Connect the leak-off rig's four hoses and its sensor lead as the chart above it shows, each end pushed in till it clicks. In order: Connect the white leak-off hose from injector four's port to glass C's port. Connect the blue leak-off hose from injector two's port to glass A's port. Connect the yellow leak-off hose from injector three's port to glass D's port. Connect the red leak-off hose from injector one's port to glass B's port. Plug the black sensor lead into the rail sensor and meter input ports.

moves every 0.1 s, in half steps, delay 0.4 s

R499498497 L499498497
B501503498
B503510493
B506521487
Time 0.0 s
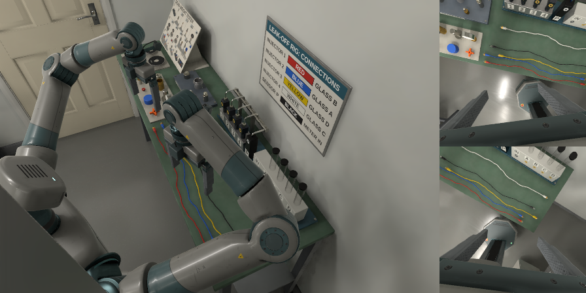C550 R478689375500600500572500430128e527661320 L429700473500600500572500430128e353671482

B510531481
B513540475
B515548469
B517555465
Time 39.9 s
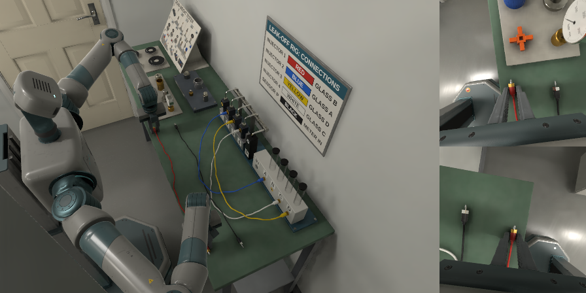C550 R485787364506599487410500456019e471702290 L416787516494599513591500542012e373696573

R500478506500498500500 L503480497500502500500
R506462517500490500500 L517464496500508500500
R518450531500480500500 L532450495500520500500e518464488
R532446543500468500500e528466537 L551444501500532500500e524458484
R545450550500460500500e532464545 L567446505500540500500
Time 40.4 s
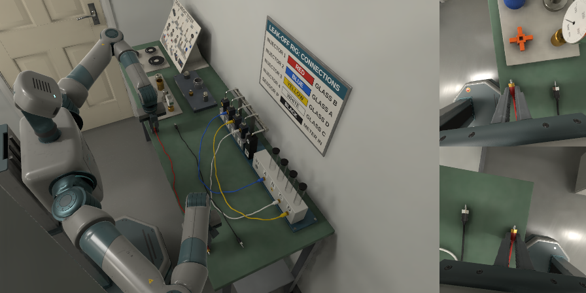C550 R485787364506599487410500456012e471702290 L416786516494599513591500542012e373696573

R553454556500456500500 L578450509500546500500
R559460558500454500500 L581456513500548500500
R562464561500454500500 L583460513498548499500
R564468562500452500500 L585462514498548499500
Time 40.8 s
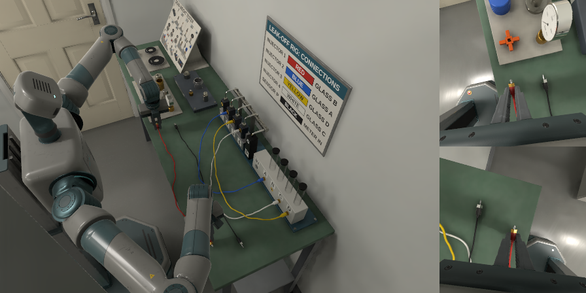C550 R489779369507599488416500446012e473699293 L422779515495599513595500531012e375691572

R566472563501452498500 L587464515498548499500
R567478563501452498500e531482557 L587464515500548500500
R568484561501454498500e530486559 L587466513500548500500e539486479
R570490562500452500500e530490559 L587466513501548498500e539486479
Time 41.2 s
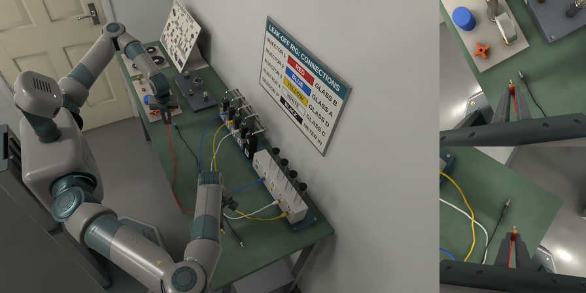C550 R499773379509599490433499426012e478694301 L436772517498599514600501505012e380686569

R567496563502452501500e530496561 L587466513499550497500e539490479
R567502563502452501500 L587468515499550497500e539496479
R567508563503454499500 L586472517498548499500e541500478
R568512561501454498500 L588474518500548500500
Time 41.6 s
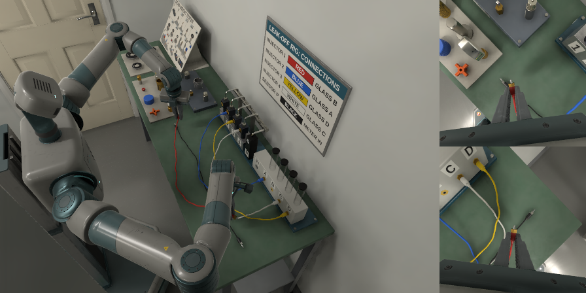C550 R510770389511599493455499411012e483691310 L450767520501599513597502478012e385684566

R566514561501452498500 L588474516500548500500
R566516561501452498500 L588476516501550498500
R563516557501452498500 L586480517501550498500
R561516552501452498500 L581482517499548497500
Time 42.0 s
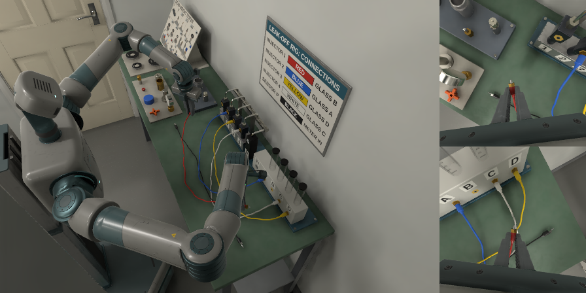C550 R521771400512599497481499402012e488691320 L465762522505599511588501452012e391683563

R556514544500452500500 L571488515499548497500
R550510537500452500500 L560494517499548497500
R540506529500458500500 L548498515501544498500
R532504521501464498500 L537498515501538498500
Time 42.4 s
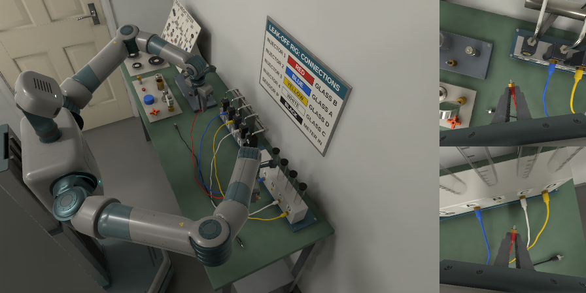C550 R531773408512599500505499400012e492693330 L478759525507599509573501432012e398684559

R523502513501474498500 L524500510500526500500
hold
L504500501500506500500
hold
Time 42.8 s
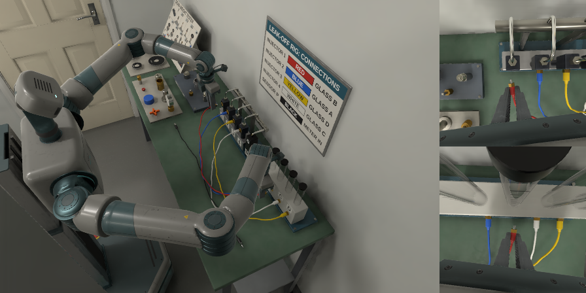C550 R541776416511599503533499406012e495696338 L490757528510599506550500413012e404686556

hold
hold
R502500501 L500496500
R507500503501500503500 L504496500
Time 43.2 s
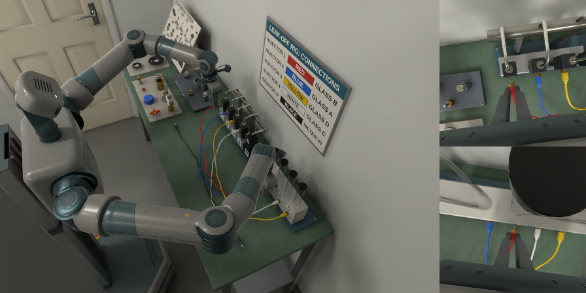C550 R543776417511599504542499409012e495697339 L493758529510599505542500409012e405687555

R510500506 L508496501
R512498507 L511498504
R514498508 L514498508
R517498507 L514498508
R519498507 L516496508501500498500
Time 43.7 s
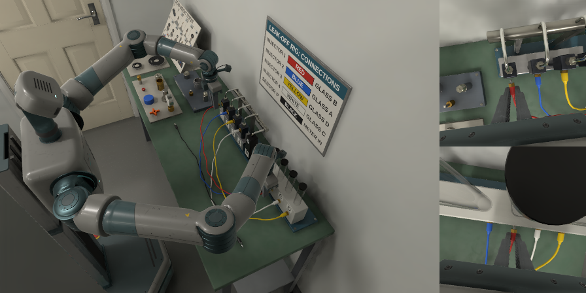C550 R544777417510599505542500409012e495697340 L493758529510599505542500409012e406687554

R522498509 L520496510
R524498510 L522496511
R522498509 L522496511
R519498507
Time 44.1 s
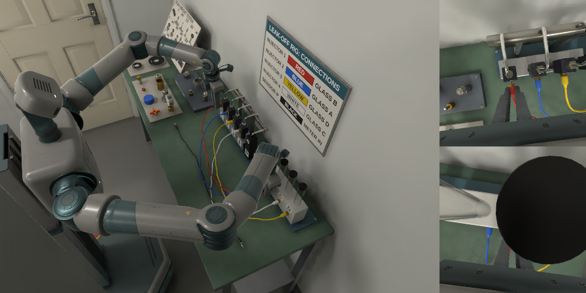C550 R546777418509600505542500409012e496698342 L495758530509599504542500409012e407688553

hold
L515496506
hold
hold
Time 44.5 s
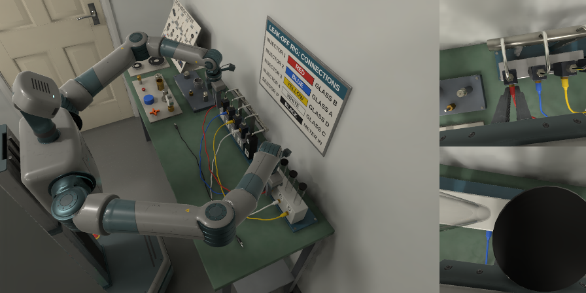C550 R547777419508600504542500409012e496698345 L496758530508600504542500409012e409688552

R511498504 L507496503e495492502
R504498501503500493517e498490488 L502496501502500494517e489490506
R502498501 Le489492506
hold
R491494496501500498500
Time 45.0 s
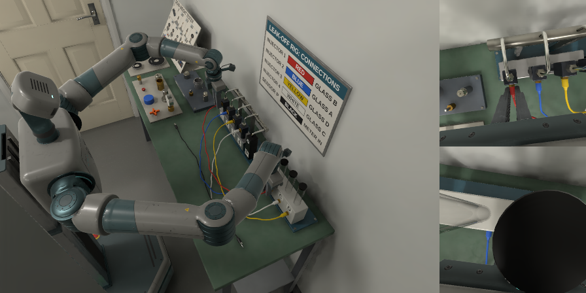C550 R547777419507600504542500409012e497699346 L496758530508600504542500409012e410689551

R491490496 L489490496
R489488496500502500500 L487488495
R485484494500504500500 L483482493500496500500
R478474489500514500500 L473472492500486500500
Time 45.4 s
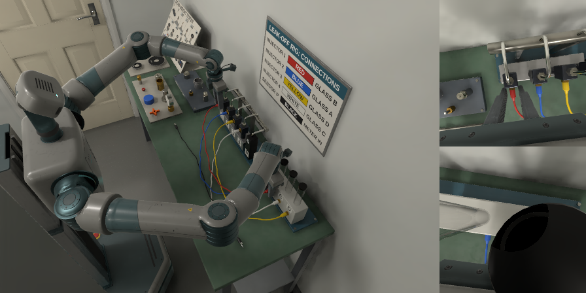C550 R549778419510599504542500409029e497697344 L498758531510599505542500409029e409687552

R471464482500524500500 L462464487500474500500
R462456472500536500500 L448464484500464500500
R456456463500542500500 L438470482500458500500
R456464454500546500500 L429484483500454500500
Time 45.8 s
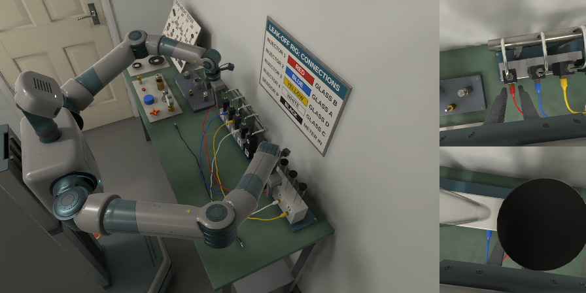C550 R547776419510599505541500409029e496697343 L496756530510599505542500409029e408686553

R454472447500546500500 L427498484500452500500e467486519
R456482442500546500500 L426512486500452500500e467488519
R457490440498546499500 L426522486500452500500
R459498436498546499500 L428528486500452500500
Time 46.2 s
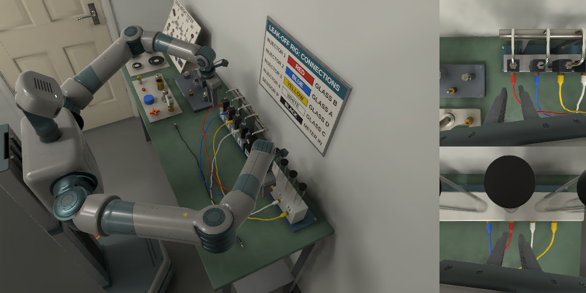C550 R542770415511599503525500403029e494693338 L489751528510599507557500418029e403682555

R459504434498546499500 L427534488500452500500
R461506435500546500500e481500451 L429536489500454500500
R460508437500546500500e480498453 L427538488499454502500
R460510437500546500500 L429538489499452502500
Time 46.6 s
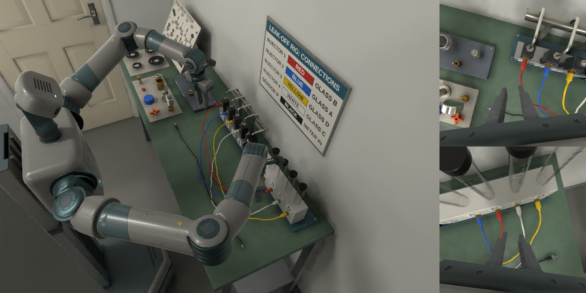C550 R536766407512599501502500400029e491690328 L479752525508599509575500434029e397680558

R460512437499546502500 L431540490500452500500
R460512437499546502500 L433542489500452500500
R460516437500548500500 L433542489500452500500
R461518441498548499500 L438542488500452500500
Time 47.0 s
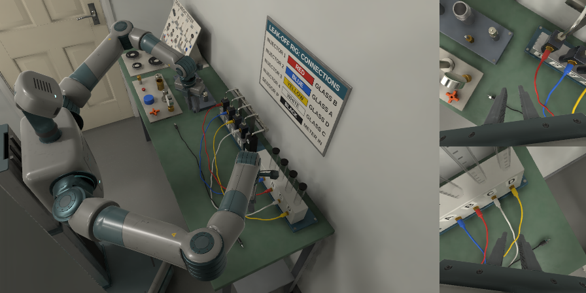C550 R529767395512599496473500404029e488690319 L466758523505599512591500459029e392681562

R464520445498546499500 L442542490500454500500e491514507
R468520451498546499500 L447540492500454500500
R474522457500546500500 L455540495500452500500
R479524466500546500500 L465534497500452500500
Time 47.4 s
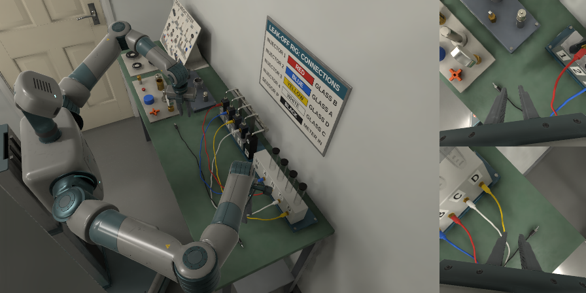C550 R523770385511599493448500414029e484691311 L455765522502599513599500486029e388683564

R484524474500546500500e497508492 L473532498500454500500
R490522483500540500500e500502500 L483528500500460500500
R494518489498530499500e504502506 L489522500500468500500
R496512494498518499500 L493514502500480500500
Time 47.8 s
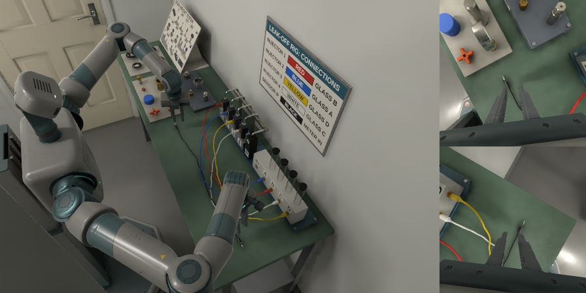C550 R517773376509599490427500431029e480694305 L447772520499599513599500512029e386685566

L496506500
R498500499500504500500
hold
hold
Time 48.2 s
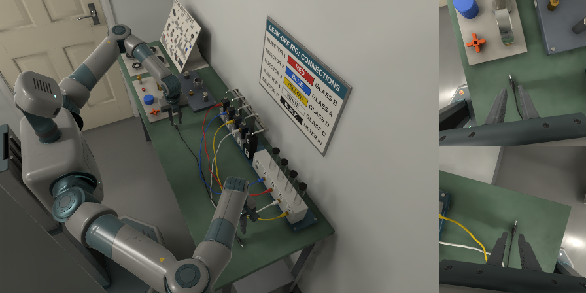C550 R516778373507599488413500450029e480695303 L444777520495599513593500536029e386688567

R498512499500502500497 L499514502500498500497
R499526497500504500493 L500528504500496500490
R500538496 L498540506500494500496
R500540494500504500500 L497540507500494500500
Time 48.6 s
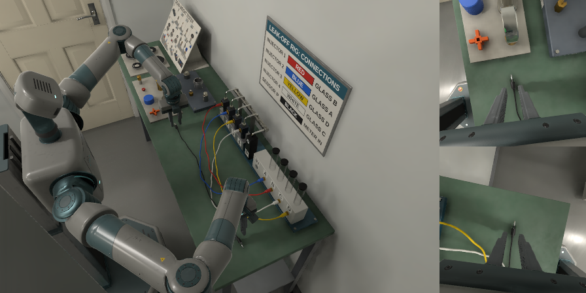C550 R516778373506599488411500454029e480695303 L443778520495599513592500540029e386688567

R500534496 L496534505500494500500
R500526496 L496526505e507510498
L497516503
R498506499
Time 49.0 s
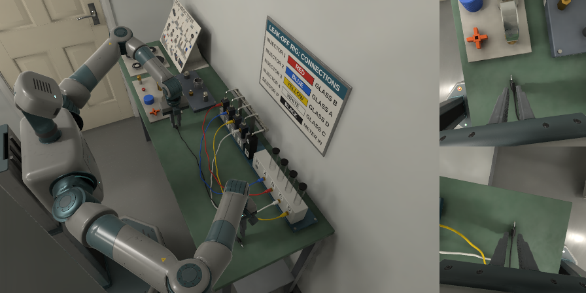C550 R516782372506599488411499455022e480697304 L443782520494599513591500541019e387691567

hold
R497500501501500498497 L498500499500500500497
R497498501500500500507 L498498499500500500507
R498498499500500500500 L498500499500500500515
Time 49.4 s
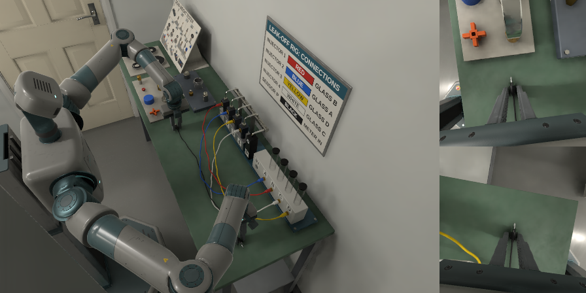C550 R516787371505599487410499456022e480699304 L443787521494599512590500544022e387693567

hold
L498500499500500500485
R498498499500500500481 L498498499500500500466
hold
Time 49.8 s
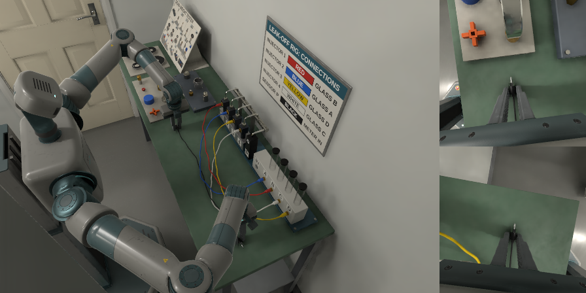C550 R516787371506599488410500456019e480699304 L443787521494599512590500544019e387693567

hold
hold
R497492503 L501490498
R496480509 L506474491500502500500
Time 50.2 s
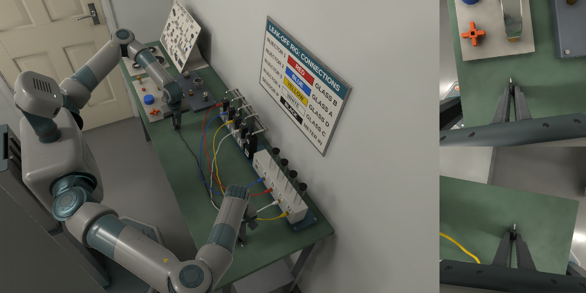C550 R516787371506599488410500456012e480699304 L443787521494599512590500544012e387693567

R496466522503492499500 L519454480499510497500
R497456540505480498500 L533438466498520495500
R499452558508468497500 L549430453497532492500
R501456574510460497500 L561432443497540492500
R504462583512456498500e521478540 L572434438496546490500
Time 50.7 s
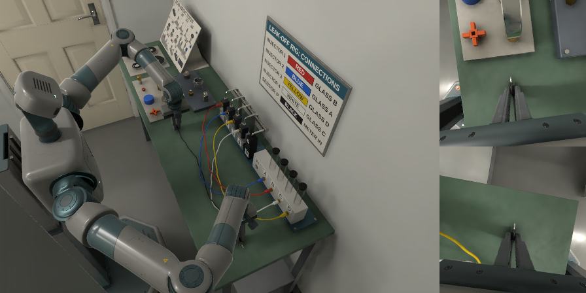C550 R516786372506599488410500456012e480699304 L444786521494599512590500543012e388692567

R505470590512454498500 L575438435496548490500e550470462
R506474593512454496500 L578440434494548487500e548472461
R504476594512454496500 L579442432494548487500
R504478594512452496500 L579444432494548487500
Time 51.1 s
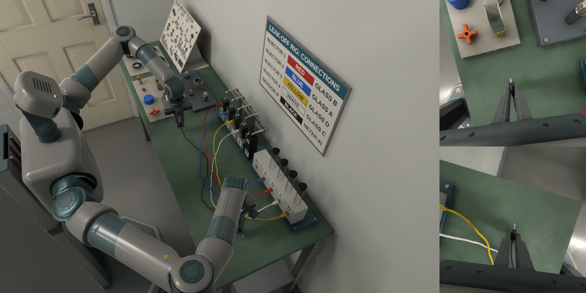C550 R516779380509599492418503443012e482696306 L451776514499599512596498529012e392687563

R504478594512452496500 L579448430494548489500
R504480594512452496500 L579454430494548489500
R505482595513454494500 L580458428494550489500
R504484594512454496500 L581462427494550487500e553500454
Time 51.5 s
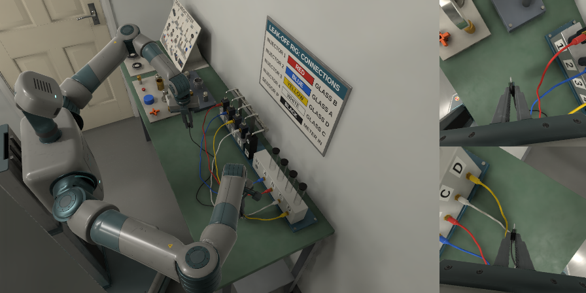C550 R517775395511599501435508424012e485693314 L464766503507599508600492503012e400682557

R503486596512454496500 L583466425494548487500e553502452
R501486595512452496500 L584470424494548487500
R503488596514452497500 L587476422494548487500
R505492595514452497500 L587480422494548487500
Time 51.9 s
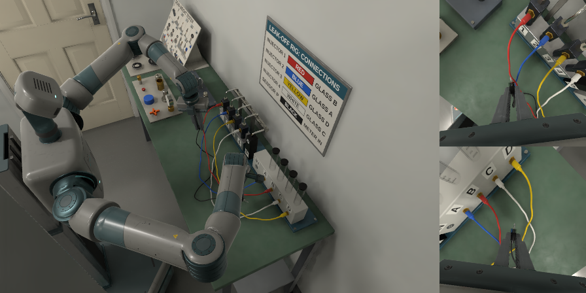C550 R518772410511599510458514410012e489693322 L477758492514599502596486476012e408681551

R511498592512454496500 L587484422494548487500
R518506585513454494500e517520556 L588492430494548487500
R527514573513454494500 L589504443494548487500
R530518559513454494500 L585514460494548487500
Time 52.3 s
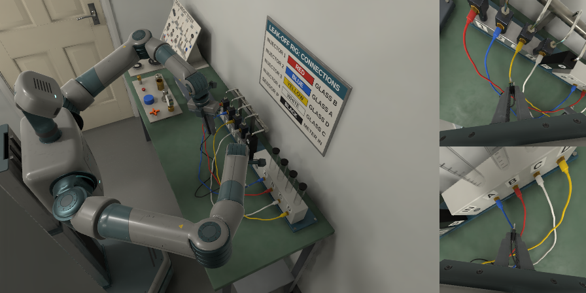C550 R519771424509598518480520404012e492694330 L490754481520598495586480454012e417681543

R531522547512454496500 L575524478494548487500
R526522532512458496500 L561526494494544487500
R522518521510464497500 L543526504496536490500
R515512512508474497500 L527518508497526492500
